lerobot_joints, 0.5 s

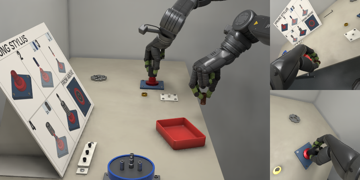R joints 79 27 -99 88 55 -102 137, 506 -202 65, 1 1 -100, 28 -96 0, 26, tips 15 25 124, 24 66 126, 6 65 125, -10 43 56, -22 42 51. L joints 65 47 -85 126 32 -82 81, 413 142 91, 0 0 -100, -100 0 0, 8, tips 15 -35 124, 24 -56 125, 6 -59 125, -10 -43 56, -22 -42 51. Torso joints 367. Base. Camera 729 1066 427, -12 -94 -33, -99 11 3
{"right_j1.pos": 79.3, "right_j2.pos": 27.4, "right_j3.pos": -99.0, "right_j4.pos": 87.5, "right_j5.pos": 55.1, "right_j6.pos": -102.5, "right_j7.pos": 136.6, "right_grip.pos": 27, "right_thumb_x.pos": 15.2, "right_thumb_y.pos": 24.8, "right_thumb_z.pos": 123.9, "right_index_x.pos": 23.9, "right_index_y.pos": 65.9, "right_index_z.pos": 125.6, "right_middle_x.pos": 5.9, "right_middle_y.pos": 65.4, "right_middle_z.pos": 125.2, "right_ring_x.pos": -10.1, "right_ring_y.pos": 42.9, "right_ring_z.pos": 55.5, "right_little_x.pos": -21.7, "right_little_y.pos": 41.6, "right_little_z.pos": 50.6, "left_j1.pos": 65.0, "left_j2.pos": 47.0, "left_j3.pos": -84.9, "left_j4.pos": 125.8, "left_j5.pos": 31.7, "left_j6.pos": -82.3, "left_j7.pos": 80.9, "left_grip.pos": 8, "left_thumb_x.pos": 15.1, "left_thumb_y.pos": -35.0, "left_thumb_z.pos": 124.2, "left_index_x.pos": 23.6, "left_index_y.pos": -56.5, "left_index_z.pos": 125.2, "left_middle_x.pos": 5.9, "left_middle_y.pos": -58.8, "left_middle_z.pos": 125.1, "left_ring_x.pos": -10.2, "left_ring_y.pos": -42.6, "left_ring_z.pos": 56.1, "left_little_x.pos": -22.1, "left_little_y.pos": -41.6, "left_little_z.pos": 50.8, "t1.pos": 367.3, "forward.pos": 0.0, "left.pos": 0.0, "turn_left.pos": 0.0}

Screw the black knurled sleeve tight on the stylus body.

{"right_j1.pos": 77.6, "right_j2.pos": 21.5, "right_j3.pos": -94.8, "right_j4.pos": 74.4, "right_j5.pos": 63.7, "right_j6.pos": -110.6, "right_j7.pos": 151.2, "right_grip.pos": 12, "right_thumb_x.pos": 15.8, "right_thumb_y.pos": 39.7, "right_thumb_z.pos": 119.9, "right_index_x.pos": 22.9, "right_index_y.pos": 55.8, "right_index_z.pos": 123.6, "right_middle_x.pos": 6.0, "right_middle_y.pos": 58.4, "right_middle_z.pos": 122.0, "right_ring_x.pos": -10.3, "right_ring_y.pos": 43.2, "right_ring_z.pos": 55.2, "right_little_x.pos": -21.3, "right_little_y.pos": 41.6, "right_little_z.pos": 50.7, "left_j1.pos": 65.1, "left_j2.pos": 47.0, "left_j3.pos": -84.8, "left_j4.pos": 125.9, "left_j5.pos": 31.9, "left_j6.pos": -82.3, "left_j7.pos": 80.9, "left_grip.pos": 0, "left_thumb_x.pos": 14.1, "left_thumb_y.pos": -43.0, "left_thumb_z.pos": 121.2, "left_index_x.pos": 23.1, "left_index_y.pos": -54.0, "left_index_z.pos": 124.5, "left_middle_x.pos": 5.8, "left_middle_y.pos": -53.7, "left_middle_z.pos": 123.0, "left_ring_x.pos": -10.7, "left_ring_y.pos": -43.0, "left_ring_z.pos": 56.6, "left_little_x.pos": -21.8, "left_little_y.pos": -41.6, "left_little_z.pos": 50.7, "t1.pos": 366.5, "forward.pos": 0.0, "left.pos": 0.0, "turn_left.pos": 0.0}
